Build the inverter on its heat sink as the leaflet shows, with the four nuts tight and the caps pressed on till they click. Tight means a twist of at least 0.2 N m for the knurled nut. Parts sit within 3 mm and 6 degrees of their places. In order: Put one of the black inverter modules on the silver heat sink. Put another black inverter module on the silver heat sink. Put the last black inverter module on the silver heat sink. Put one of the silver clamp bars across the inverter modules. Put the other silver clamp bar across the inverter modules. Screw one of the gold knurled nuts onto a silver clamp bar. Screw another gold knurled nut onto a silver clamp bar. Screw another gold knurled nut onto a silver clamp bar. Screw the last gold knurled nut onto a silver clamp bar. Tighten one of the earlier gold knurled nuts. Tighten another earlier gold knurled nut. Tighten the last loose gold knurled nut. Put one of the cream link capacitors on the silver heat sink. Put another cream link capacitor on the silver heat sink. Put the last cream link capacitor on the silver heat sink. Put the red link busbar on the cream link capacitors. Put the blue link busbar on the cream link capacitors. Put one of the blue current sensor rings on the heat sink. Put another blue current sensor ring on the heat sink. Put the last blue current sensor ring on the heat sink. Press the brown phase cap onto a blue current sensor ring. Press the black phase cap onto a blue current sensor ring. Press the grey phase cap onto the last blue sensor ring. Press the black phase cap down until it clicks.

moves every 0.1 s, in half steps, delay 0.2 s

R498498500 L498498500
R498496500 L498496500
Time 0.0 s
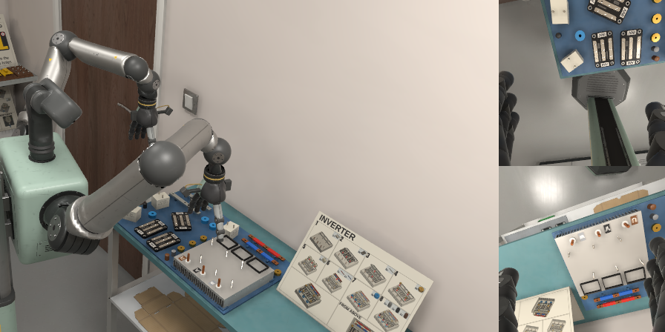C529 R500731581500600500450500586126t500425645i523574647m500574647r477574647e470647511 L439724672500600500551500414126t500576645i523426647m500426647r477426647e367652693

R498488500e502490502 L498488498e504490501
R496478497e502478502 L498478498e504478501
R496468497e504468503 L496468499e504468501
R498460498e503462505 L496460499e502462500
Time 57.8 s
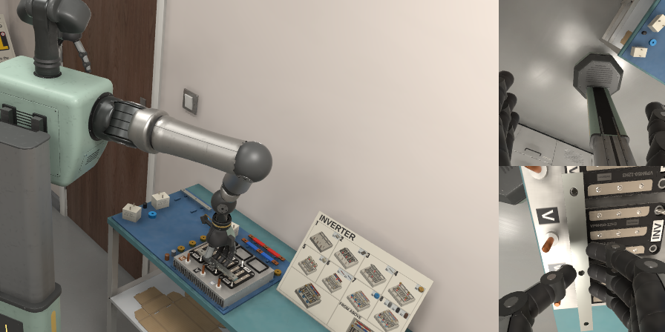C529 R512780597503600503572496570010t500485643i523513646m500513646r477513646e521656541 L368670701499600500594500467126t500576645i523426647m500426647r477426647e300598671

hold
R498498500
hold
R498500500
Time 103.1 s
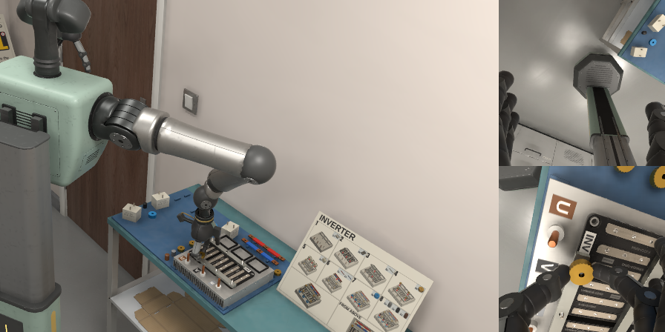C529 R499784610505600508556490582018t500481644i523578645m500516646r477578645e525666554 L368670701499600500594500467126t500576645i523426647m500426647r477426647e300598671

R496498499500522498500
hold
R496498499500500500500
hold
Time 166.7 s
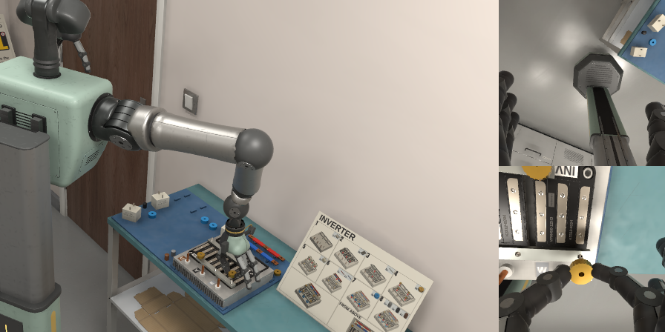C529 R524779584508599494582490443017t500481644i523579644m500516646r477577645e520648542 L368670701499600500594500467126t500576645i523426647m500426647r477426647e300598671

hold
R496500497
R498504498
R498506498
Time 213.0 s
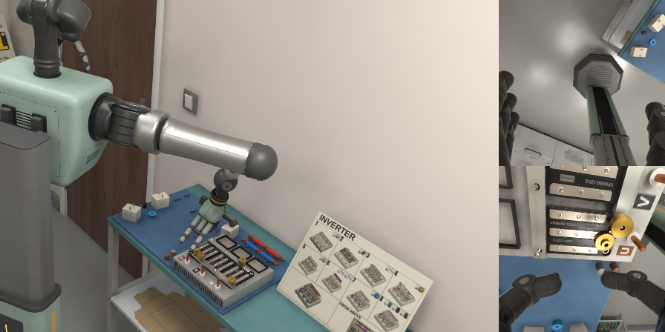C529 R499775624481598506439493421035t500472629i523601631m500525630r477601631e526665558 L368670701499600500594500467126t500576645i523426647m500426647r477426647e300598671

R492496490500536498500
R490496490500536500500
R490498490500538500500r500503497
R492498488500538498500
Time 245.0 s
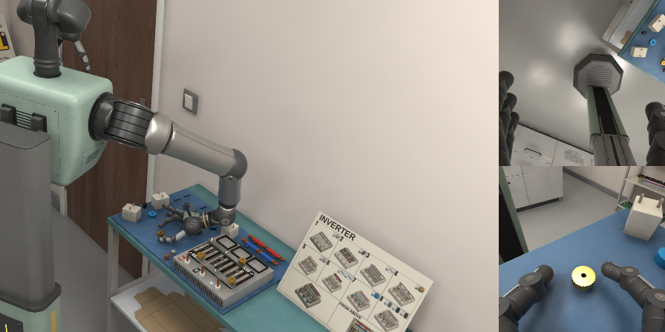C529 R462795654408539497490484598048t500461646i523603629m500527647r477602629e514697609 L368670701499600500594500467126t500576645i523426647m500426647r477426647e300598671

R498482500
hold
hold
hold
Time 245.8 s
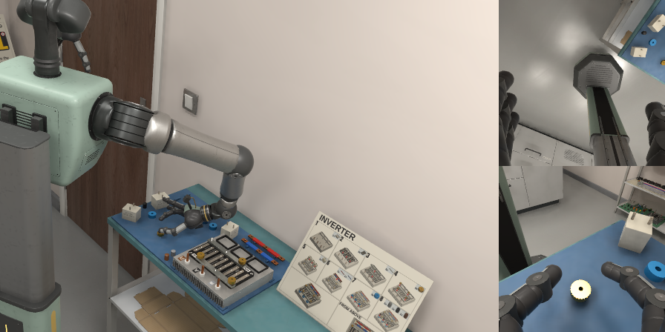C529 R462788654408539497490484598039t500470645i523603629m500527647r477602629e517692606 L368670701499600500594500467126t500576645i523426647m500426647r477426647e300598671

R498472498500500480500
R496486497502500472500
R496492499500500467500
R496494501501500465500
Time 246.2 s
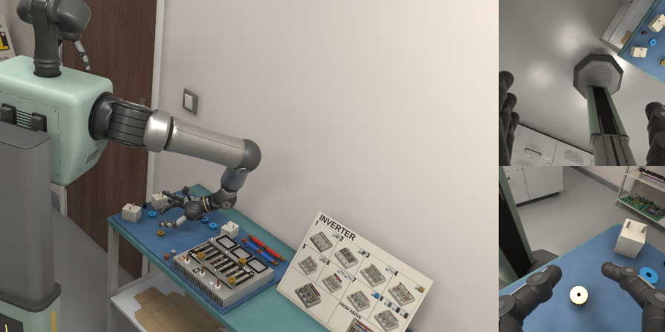C529 R462782654413549497488485598039t500470645i523603629m500527647r477602629e522684601 L368670701499600500594500467126t500576645i523426647m500426647r477426647e300598671

R496494499501498465500
R494494499501498464500
R494496499501500464500
R496496497501500465500
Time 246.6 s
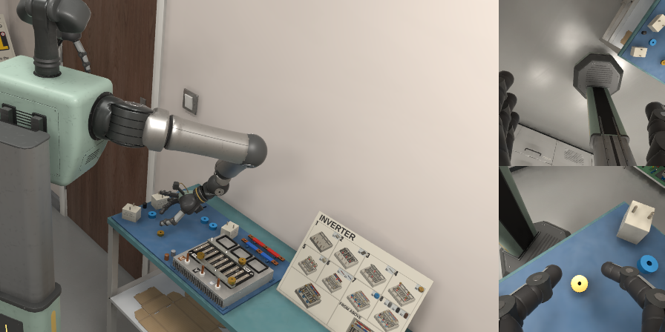C529 R462782654429570498484488598039t500470645i523603629m500527647r477602629e524678599 L368670701499600500594500467126t500576645i523426647m500426647r477426647e300598671

R496496499501500464500e500478518
R494496499501500464500
R494496499501498465500
R494496499501500465500
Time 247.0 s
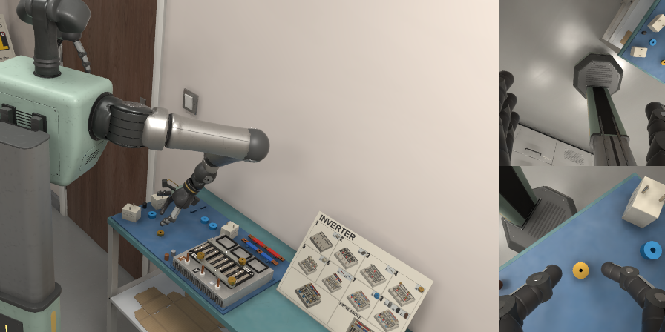C529 R462782654451587499482491598039t500470645i523603629m500527647r477602629e524673601 L368670701499600500594500467126t500576645i523426647m500426647r477426647e300598670

R494498499501500464500
R494498499501500464500
R495498497499498465500
R494498499500498467500
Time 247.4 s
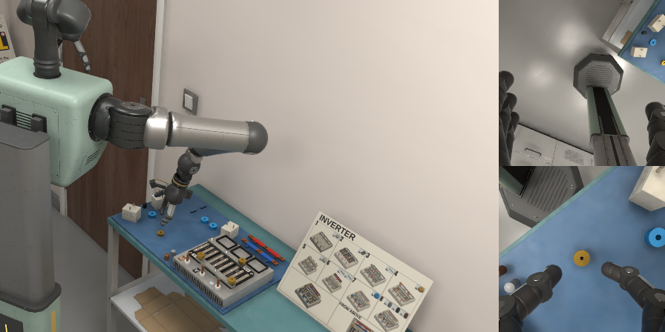C529 R462782654476597500480495598039t500470645i523603629m500527647r477602629e522672610 L368670701499600500594500467126t500576645i523426647m500426647r477426647e300598670

R496498499501500474500
R496498497500500482500
R498498498500500490500
hold
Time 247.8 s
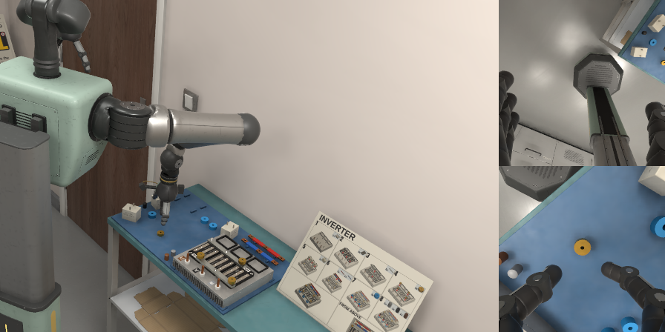C529 R461782654497600500479500598039t500470645i523603629m500527647r477602629e516672621 L368670701499600500594500467126t500576645i523426647m500426647r477426647e300598670

hold
hold
R496506499508494502500t500502500m500498500
R494516499514488503500m500497499
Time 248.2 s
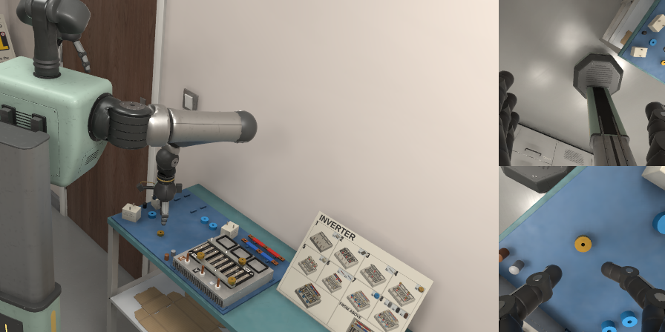C529 R461782654500600500479500598039t500470645i523603629m500527647r477602629e516672622 L368670701500600500594500467126t500576645i523426647m500426647r477426647e300598670

R495528495514488503500t500509498i500498502m500485496r500497503
R496536497512490502500t500502500i500500499m500498500r500501500
R498540498t500507498i500499501m500491498r500498502e499520494
R498540498t500498501i500502498m500506502r500501499e493518505
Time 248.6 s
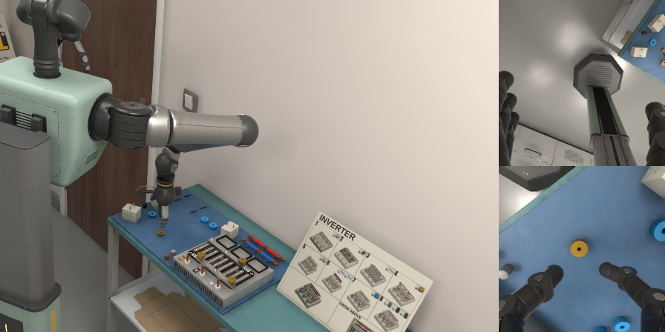C529 R460786654498600508472492596027t500475644i523602630m500520645r477602630e517676617 L368670701500600500594500467126t500576645i523426647m500426647r477426647e300598670

R498540500t500498501e491522506
R498538498e493522503
R498528498e496516501
R498518498r500503497e498510502
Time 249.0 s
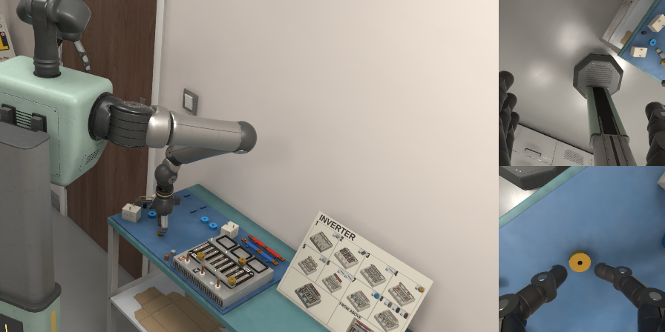C529 R460796654497600509471490595030t500475645i523601631m500523646r477600631e516681618 L368670701500600500594500467126t500576645i523426647m500426647r477426647e300598671

Re500504500
R500500498
Rt500503500i500502498m500496500r500502498
Rt500505500m500495500
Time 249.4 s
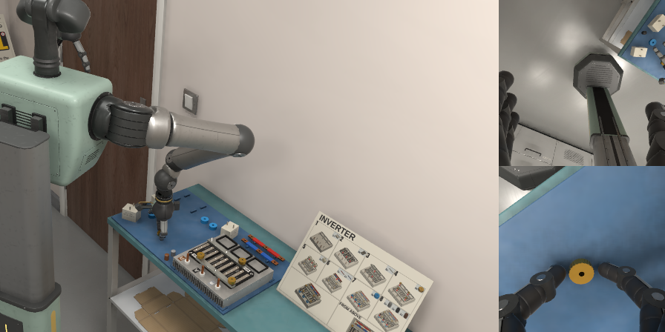C529 R460799654497599510471490595032t500474645i523601631m500524647r477600631e515682618 L368670701500600500594500467126t500576645i523426647m500426647r477426647e300598671

Rm500495500
Rt500505500m500495500r500503497
Rt500505500m500495500
Rt500505500m500495500
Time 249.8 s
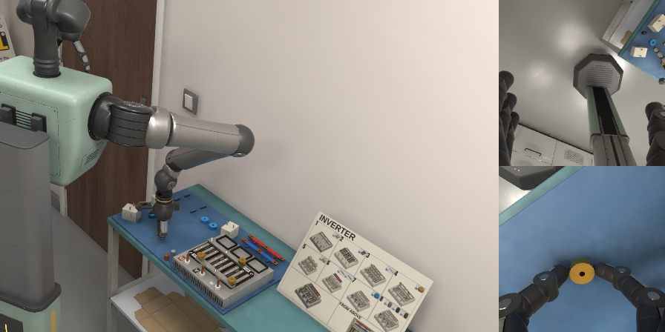C529 R460799654497600510471490595022t500479645i523600631m500519647r477599632e515682618 L368670701500600500594500467126t500576645i523426647m500426647r477426647e300598671

Rt500505498i500502498m500492497r500503497
Rt500514495i500499500m500478490r500501499
Rt500522489i500496503m500466481r500497502
Rt500523489i500494504m500466481r500495504
Rt500525488i500495504m500465480r500495504
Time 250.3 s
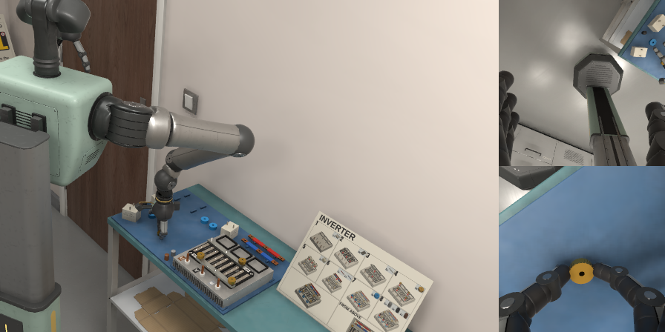C529 R460799654497600510471490595018t500480645i523598633m500516646r477598633e515682618 L368670701500600500594500467126t500576645i523426647m500426647r477426647e300598671

R498498498i500497502m500464479r500497502
R498496498r500498502
R498492498i500499500r500498501
R498482498i500497501r500498501
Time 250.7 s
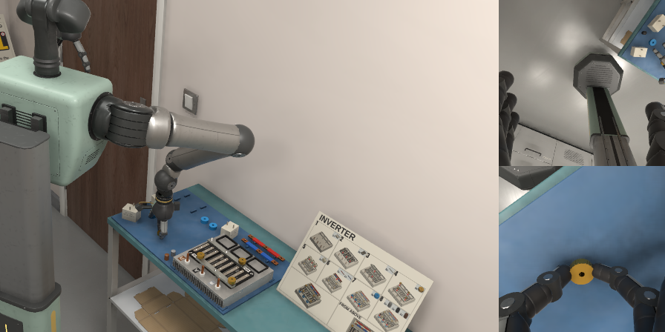C529 R460799654497599510471490595017t500481644i523590640m500516646r477591639e515682618 L368670701500600500594500467126t500576645i523426647m500426647r477426647e300598671

R500468498i500496503
R500462500i500494504
R498464500
R498474498i500500499
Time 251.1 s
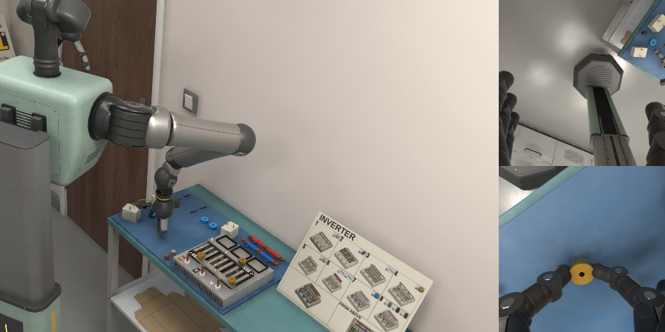C529 R460794654497599510471490595017t500481644i523587641m500516646r477585643e517679617 L368670701500600500594500467126t500576645i523426647m500426647r477426647e300598671

hold
R498496500i500500499
Ri500495502
Ri500494503
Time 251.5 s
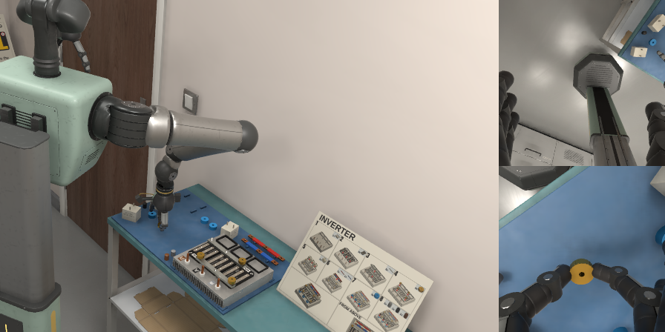C529 R460790654497599510471490595017t500481644i523585642m500516646r477584643e517678617 L368670701500600500594500467126t500576645i523426647m500426647r477426647e300598671

R503498496500492500500
R507496495500482500500e507488495
R512492492500464502500
R518488489500444502500
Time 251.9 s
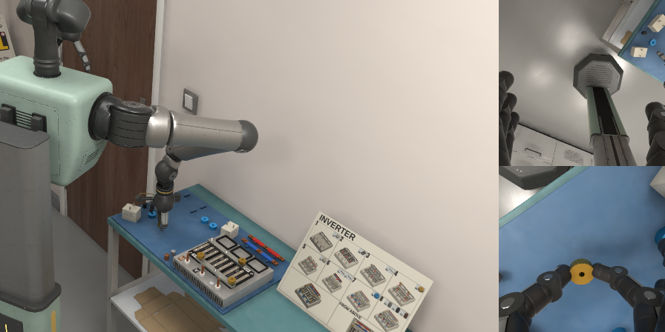C529 R461790654497599510467490594017t500481644i523579644m500516646r477584643e518677616 L368670701500600500594500467126t500576645i523426647m500426647r477426647e300598671

R527486487500426500500e517472479
R531484486502416500500e515468478
R533484486500412500500e517484469
R531484486500410500500
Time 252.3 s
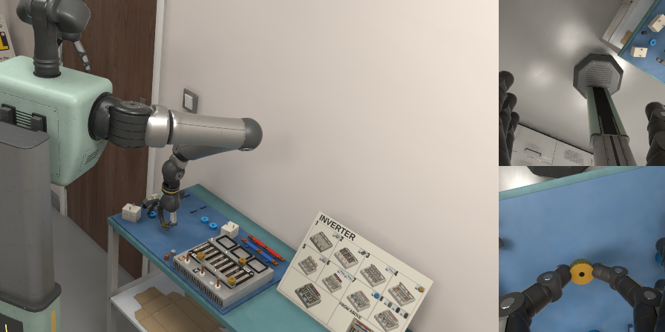C529 R465788652493599507428490569017t500481644i523579645m500516646r477584643e521671611 L368670701500600500594500467126t500576645i523426647m500426647r477426647e300598671

R534484484500408500500
R533482486500408500500e508490481
R531482486500410500500
R531484486500410500500
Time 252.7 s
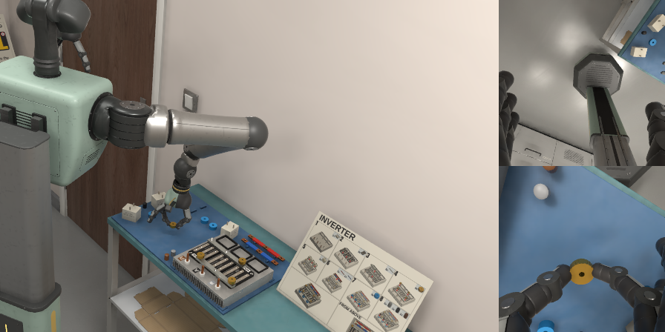C529 R473784649490599501401490507017t500481644i523579645m500516646r477584643e524669605 L368670701500600500594500467126t500576645i523426647m500426647r477426647e300598671

R531484486500408500500e500492498
R529484486498408500500e503492496
R530486484498408500500
R531488486500408500500
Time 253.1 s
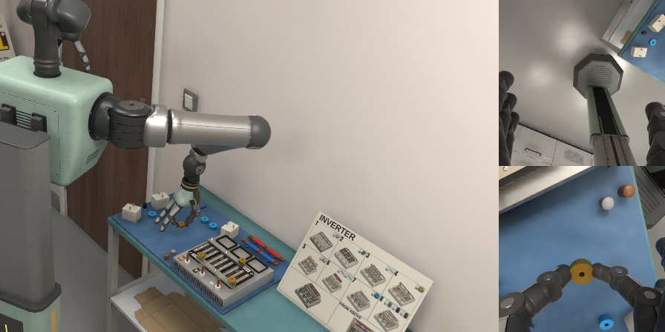C529 R480781646491599494419489442017t500481644i523579645m500516646r477584643e525666603 L368670701499600500594500467126t500576645i523426647m500426647r477426647e300598671

R531488486500410500500e501500494
R529490486500410500500
R530492484500408500500
R532492484500408500500
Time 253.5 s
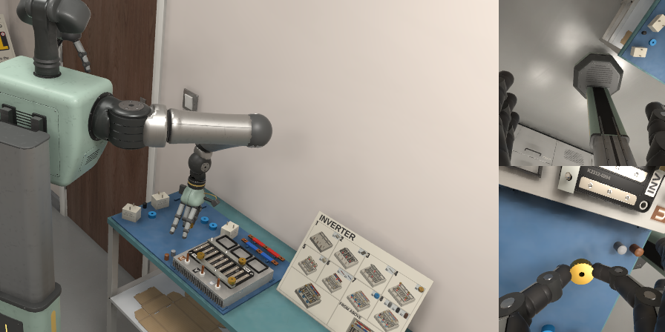C529 R488778643497599490475489404017t500481644i523579645m500516646r477584643e525665601 L368670701499600500594500467126t500576645i523426647m500426647r477426647e300598671

R529492486500410500500e506498479
R530490484500410500500
R530492482500408500500
R532492484500408500500
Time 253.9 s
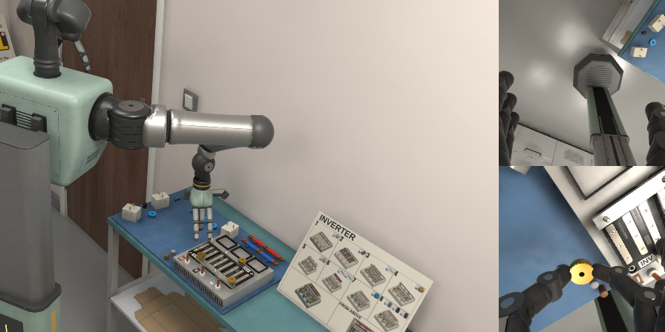C529 R495777640504599490542489410017t500481644i523579645m500516646r477584643e527664596 L368670701499600500594500467126t500576645i523426647m500426647r477426647e300598671

R529492486500412500500e506504458
R528494485500414500500
R524500484500426500500
R518504489500446500500
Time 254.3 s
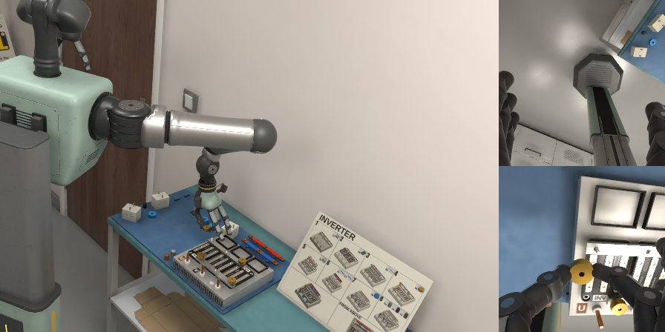C529 R502776637510599495590489457017t500481644i523579645m500516646r477584643e528664587 L368670701500600500594500467126t500576645i523426647m500426647r477426647e300598671

R511508494500464500500
R503510496500484500500
R498508498
hold
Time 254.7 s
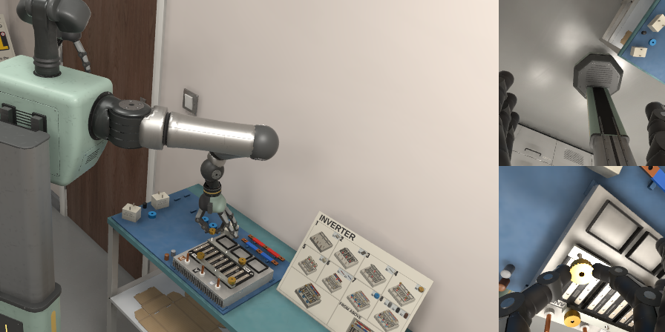C529 R506777635511599499599489492017t500481644i523579645m500516646r477584643e528664583 L368670701499600500594500467126t500576645i523426647m500426647r477426647e300598671

hold
R498498498
R498498498500498500500
hold
hold
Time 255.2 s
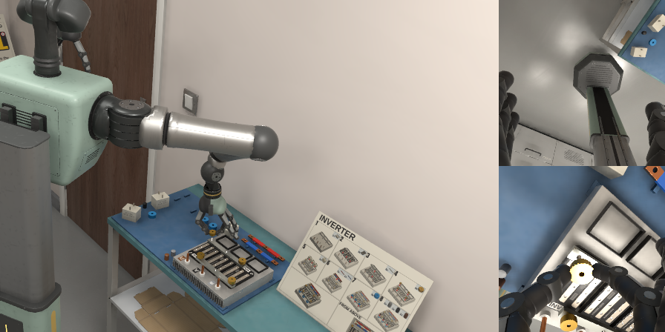C529 R506778635511599499599489492017t500481644i523579645m500516646r477584643e528664583 L368670701499600500594500467126t500576645i523426647m500426647r477426647e300598671

R498500500
R498502500
R500506498
R500510498
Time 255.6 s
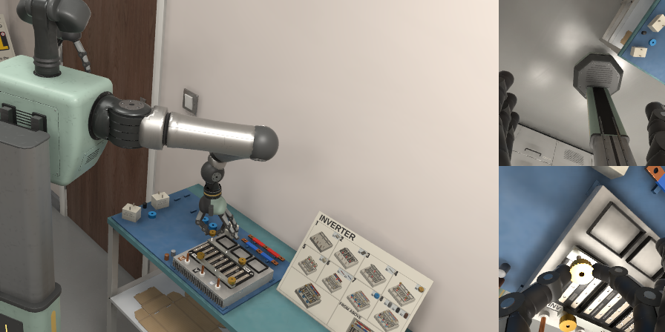C529 R506779635511599499599489493017t500481644i523579645m500516646r477584643e528665583 L368670701499600500594500467126t500576645i523426647m500426647r477426647e300598671

R498510500
R498508500
R498506498
hold
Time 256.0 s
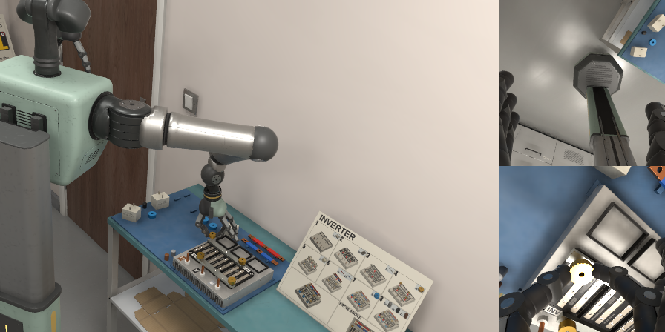C529 R506781635511599499599489493017t500481644i523579645m500516646r477584643e528666584 L368670701499600500594500467126t500576645i523426647m500426647r477426647e300598671

hold
hold
R498502500
R498508500
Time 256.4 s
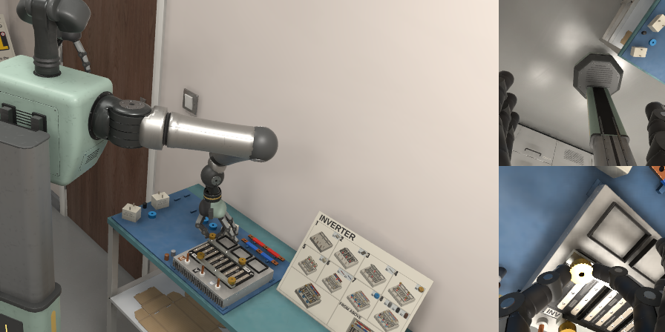C529 R506782635511599499599489493017t500481644i523579645m500516646r477584643e528666584 L368670701499600500594500467126t500576645i523426647m500426647r477426647e300598671

R498508500
R498502498500508500500
R498500498500548500500
R498500500500590498500
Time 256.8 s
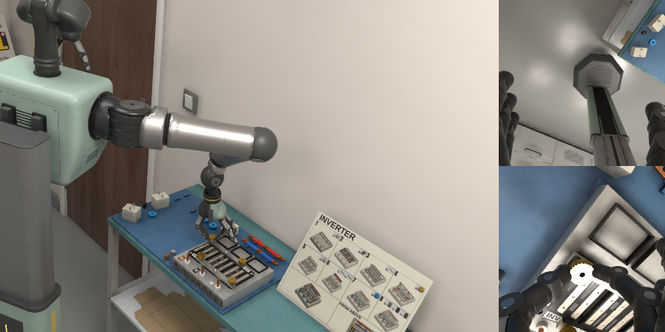C529 R506783635510599499599490491017t500482644i523579645m500516646r477584643e528666585 L368670701499600500594500467126t500576645i523426647m500426647r477426647e300598671

R500500500500608498500e497504524
R500500498500610498500
R500500498500610498500
R500500498500614500500
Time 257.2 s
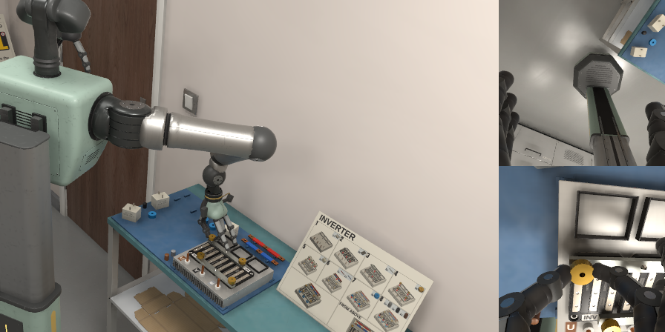C529 R506783635507599492566490426017t500482644i523579645m500516646r477584643e528667588 L368670701499600500594500467126t500576645i523426647m500426647r477426647e300598671

R500500498500612500500
R499500496498612498500e501502496
R499500496498612498500
R499500496500614500500
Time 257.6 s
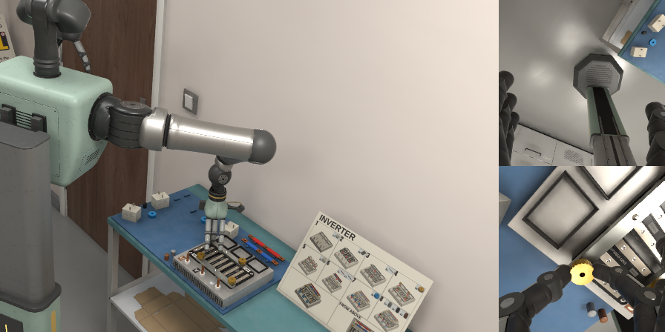C529 R506783635499599490488490401017t500482644i523579645m500516646r477584643e528669586 L368670701499600500594500467126t500576645i523426647m500426647r477426647e300598671

R499500496500612500500
R497500495500610500500
R497500495500610500500e500498478
R497500495500610500500
